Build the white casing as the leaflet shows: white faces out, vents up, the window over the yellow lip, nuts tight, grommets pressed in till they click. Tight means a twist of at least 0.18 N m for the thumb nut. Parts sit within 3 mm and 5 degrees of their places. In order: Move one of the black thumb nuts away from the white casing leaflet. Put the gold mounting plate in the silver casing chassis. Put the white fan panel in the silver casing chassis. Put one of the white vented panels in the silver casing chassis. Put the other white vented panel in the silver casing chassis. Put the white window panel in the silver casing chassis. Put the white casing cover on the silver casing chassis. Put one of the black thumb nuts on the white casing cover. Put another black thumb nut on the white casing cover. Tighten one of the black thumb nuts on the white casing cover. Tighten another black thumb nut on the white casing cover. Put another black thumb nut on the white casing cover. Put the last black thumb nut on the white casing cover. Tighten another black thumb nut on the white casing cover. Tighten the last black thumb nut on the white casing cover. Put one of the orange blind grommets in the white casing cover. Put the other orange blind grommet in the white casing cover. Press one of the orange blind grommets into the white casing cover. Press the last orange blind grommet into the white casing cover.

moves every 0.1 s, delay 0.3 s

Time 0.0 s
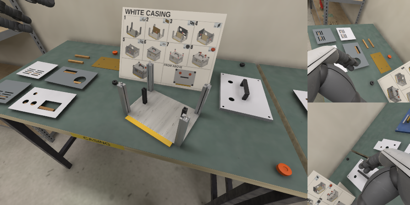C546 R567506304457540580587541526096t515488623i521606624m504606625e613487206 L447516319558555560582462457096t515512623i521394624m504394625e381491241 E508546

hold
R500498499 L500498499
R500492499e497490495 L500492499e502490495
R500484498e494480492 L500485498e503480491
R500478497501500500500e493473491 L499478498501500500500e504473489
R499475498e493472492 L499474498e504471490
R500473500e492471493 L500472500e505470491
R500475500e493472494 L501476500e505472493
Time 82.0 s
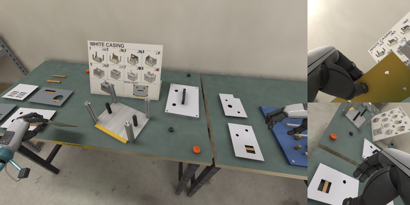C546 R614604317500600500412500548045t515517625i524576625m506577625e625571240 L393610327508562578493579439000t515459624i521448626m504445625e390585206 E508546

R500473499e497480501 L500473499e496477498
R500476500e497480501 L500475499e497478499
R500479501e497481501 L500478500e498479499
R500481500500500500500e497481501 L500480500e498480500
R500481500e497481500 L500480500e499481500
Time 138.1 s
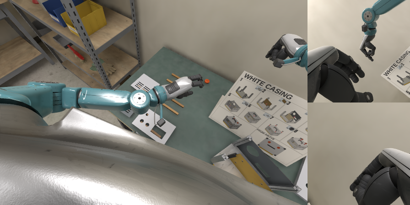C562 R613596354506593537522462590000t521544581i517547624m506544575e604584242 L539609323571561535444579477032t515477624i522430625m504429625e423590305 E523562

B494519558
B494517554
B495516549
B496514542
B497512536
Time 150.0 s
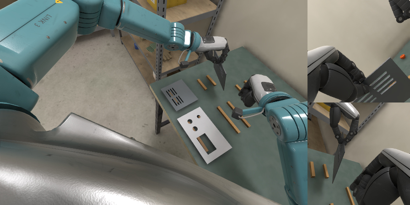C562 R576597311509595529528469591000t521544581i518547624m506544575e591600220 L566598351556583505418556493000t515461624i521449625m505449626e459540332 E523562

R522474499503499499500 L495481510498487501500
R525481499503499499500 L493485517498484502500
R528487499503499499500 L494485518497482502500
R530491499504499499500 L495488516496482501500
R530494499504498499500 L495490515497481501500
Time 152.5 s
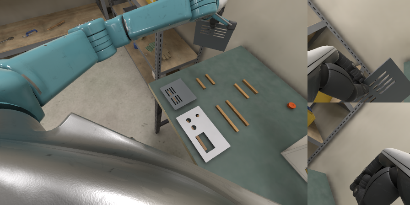C562 R620573310512586549520449584000t521544581i518547624m506544575e611586208 L556577374529591529457540419000t515461624i521448625m505449626e461559327 E523562

B475468488
B472464487
R500500498 B469460486
B466456485
B463453483
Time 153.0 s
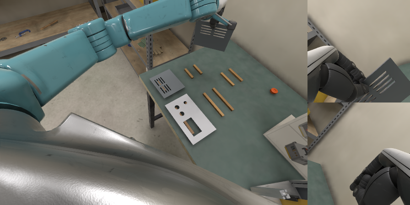C562 R620573310512586549520449584000t521544581i518547624m506544575e610586210 L556577374529591529457540419000t515461624i521448625m505449626e460559329 E523562

B461451482
B459449481
B458446481
B457444480
B456444480
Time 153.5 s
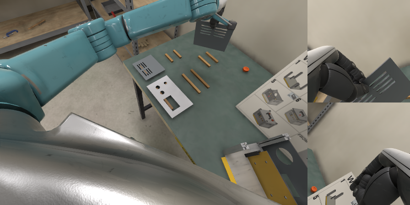C562 R620573310512586549520449584000t521544581i518547624m506544575e609586212 L556577374529591530456540419000t515461624i521448625m505449626e459559330 E523562

B455443479
B454443479
B455443480
B456444480
B457445480
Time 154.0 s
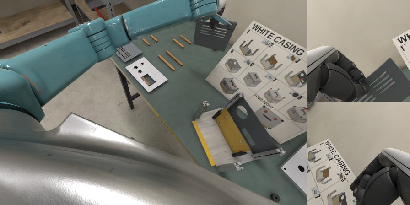C562 R620573310512586549520449584000t521544581i518547624m506544575e609586212 L556577374529591530457540419000t515461624i521448625m505449626e458559330 E523562

B458447481
B459448482
B461451482
B464454483
B466457484
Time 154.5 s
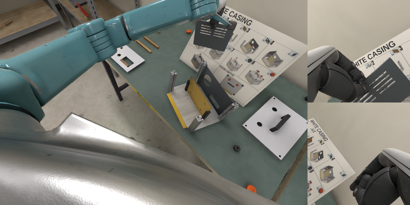C562 R620573311512586549520449584000t521544581i518547624m506544575e609586212 L556577374528591530457540419000t515461624i521448625m505449626e459559330 E523562

B469460486
B472464487
B476468489
B479473490
B483478492
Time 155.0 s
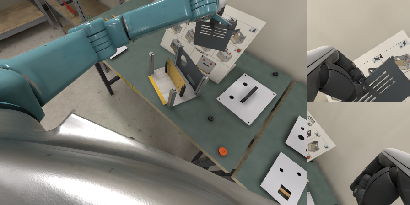C562 R620573311512586549520449584000t521544581i518547624m506544575e609586211 L556577374528591530457540419000t515461624i521448625m505449626e459559329 E523562

B486482494
B490487496
B494492497
hold
hold
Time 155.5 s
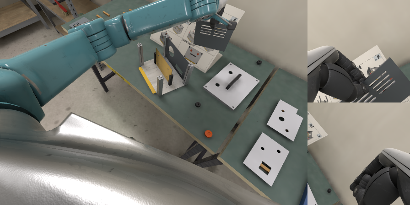C562 R620573311512586549520449584000t521544581i518547624m506544575e610586209 L556577374528591530457540419000t515461624i521448625m505449626e461559328 E523562

L498500502500499500500
L490500504499495500500
L480499508498491501500
L470499513497486502500
L463500517496483502500
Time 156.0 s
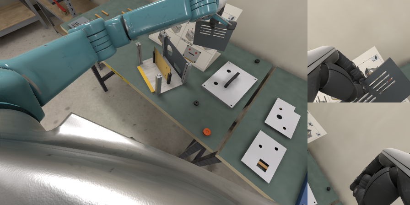C562 R620573310512586549520449584000t521544581i518547624m506544575e611586208 L556577375528591530458540419000t515461624i521448625m505449626e461559327 E523562

L461501518496482502500
L460500518495481502500e490495503
L460500518495481502500e491493504
L461499518496481503500
L461500518496481503500
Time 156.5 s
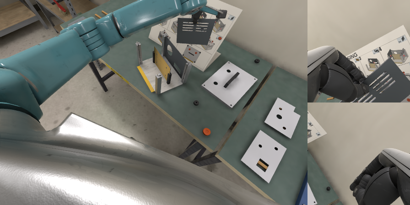C562 R620573311512586549520449584000t521544581i518547624m506544575e611586208 L538577383517594530481533408000t515461624i521448625m505449626e456560328 E523562

L461499518496481502500
L460500518496481502500
L460500518496482503500
L462500518496482503500e496491503
L465500516496483502500e498490503
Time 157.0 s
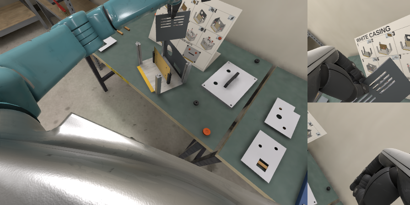C562 R620573311512586549520449584000t521544581i518547624m506544575e611586208 L516577392504597526513525404000t515461624i521448625m505449626e452557329 E523562

L473499513497487502500
L481500508498491501500
L491500504
L497499502
hold
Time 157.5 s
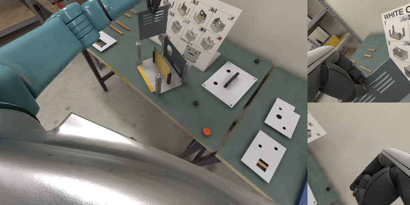C562 R620573311512586549520449584000t521544581i518547624m506544575e611586208 L498577400494598519539520410000t515461624i521448625m505449626e450554331 E523562

hold
L500504499499502500500
L500508498499503500500
L500507499499502499500
hold
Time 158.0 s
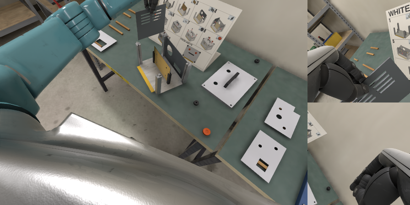C562 R620573311512586549520449584000t521544581i518547624m506544575e611586208 L497577401493598518540519411000t515461624i521448625m505449626e450553331 E523562

hold
hold
hold
hold
L500500499
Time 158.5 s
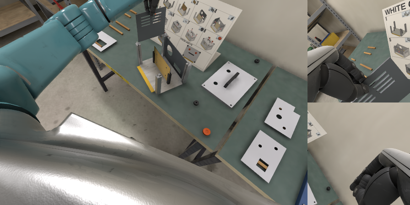C562 R620573311512586549520449584000t521544581i518547624m506544575e610586208 L497580400495598517538518409000t515461624i521448625m505449626e449555330 E523562

hold
hold
hold
L500503500
L500506501499501500500
L500507501
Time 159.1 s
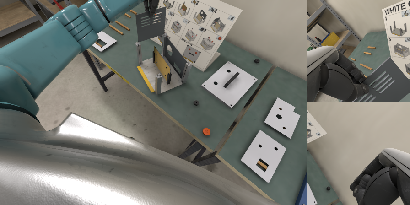C562 R620573311512586549520449584000t521544581i518547624m506544575e611586208 L497580400495598517538518409000t515461624i521448625m505449626e449555330 E523562

L500506500
L500506500
L500505500
L500503500
hold
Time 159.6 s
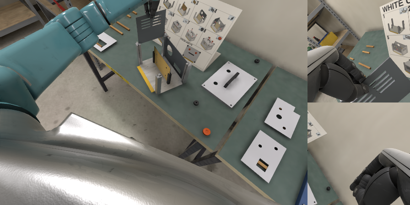C562 R620573311512586549520449584000t521544581i518547624m506544575e611586208 L497583400495599516538517409000t515461624i521448625m505449626e449556330 E523562

hold
L500511500
L500522500
L500529500
L501529500
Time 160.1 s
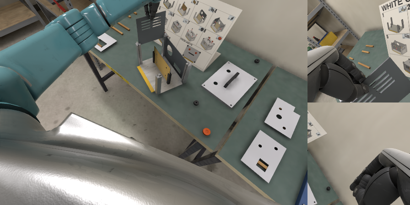C562 R620573311512586549520449584000t521544581i518547624m506544575e611586208 L497584400495599516538517409000t515461624i521448625m505449626e449556330 E523562

L501530499
L500530499e499510496
L500530500
L499528500
L500523500
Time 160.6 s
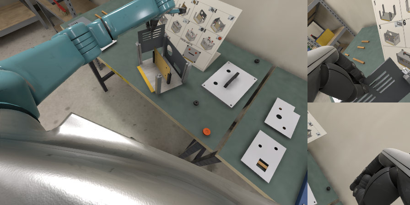C562 R620573311512586549520449584000t521544581i518547624m506544575e611586208 L497599400495599516538517409000t515461624i521448625m505449626e449563328 E523562

L500517500
L501512500
L500510499
L500506500
hold
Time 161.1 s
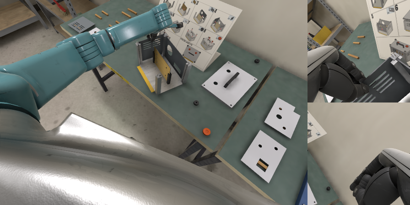C562 R620573311512586549520449584000t521544581i518547624m506544575e611586208 L497612400495599516538517409000t515461624i521448625m505449626e450567325 E523562

Lt500488495m500507496
hold
L500501500t500491497i500506498m500505497
Lt500497499i500502499m500501499
Lt500501500i500499500m500499500
Lt500501500i500499500m500499500
Lt500502500i500498500m501498500
Lt500502500i500498500m501497500
Lt500506500i500493500m500493500
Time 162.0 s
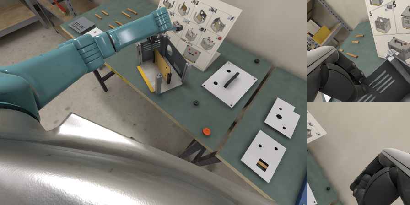C562 R620573311512586549520449584000t521544581i518547624m506544575e611586208 L497614400495599516538517409000t515462624i521447625m504448626e450568325 E523562

Lt500508501i500491500m500490500
Lt500505501m499492500
hold
hold
hold
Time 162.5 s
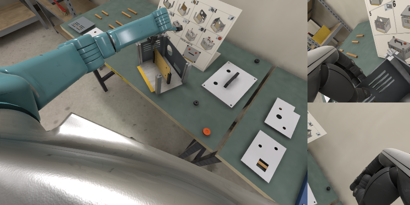C562 R620573311512586549520449584000t521544581i518547624m506544575e611586208 L497614400495599516538517409014t515469624i521439625m505439625e450569325 E523562

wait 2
L500486500t500504500i500495500m500496500
L500471500t500506500i500494500m500494500
R500497500 L500458500
R500493500 L500451500500500500500e496479509
R498482501 L501445500e497475510
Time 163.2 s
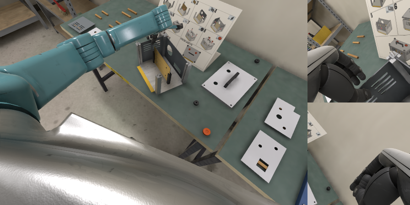C562 R620573311512586549520449584000t521544581i518547624m506544575e611586208 L497610400495598517538517409022t515472625i521434625m504435626e450568325 E523562

R494471503 L503447498501502500500
R483471507501500500500 L509459495502509500500
R471477511502501499500 L514472492504515499500
R464485513503501499500 L517485490505518499500
R463490513503500499500 L518493490505518499500
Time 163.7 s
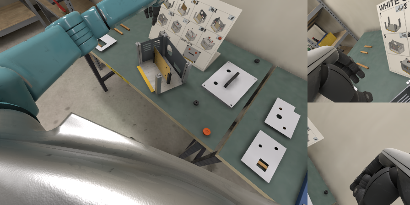C562 R618564311512586549520449584000t521544581i518547624m506544575e613583212 L498584400496598518535519408030t515476625i521431625m504431626e448558330 E523562

R463494513502500499500 L519498490505518499500
R464496513502501499500 L519499490505519498500
R463496513503501500500 L518501490505519498500
R463496513503500500500 L518500491506519498500
R464497513502500499500 L518501491506519499500e488502498
